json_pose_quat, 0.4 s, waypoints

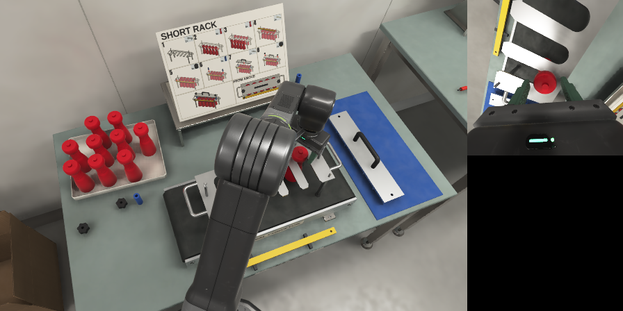R 369 -499 230, 0 0 -100, 94 35 0, 64. Base. Camera 40 -63 1082, 42 -26 -87, -51 -86 1
{"arm": {"position": [0.369, -0.499, 0.230], "rotation": [0.001, -0.571, -0.821, 0.000], "gripper": 0.064}, "base": [0.000, 0.000, 0.000]}

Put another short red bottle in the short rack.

{"arm": {"position": [0.377, -0.491, 0.301]}}
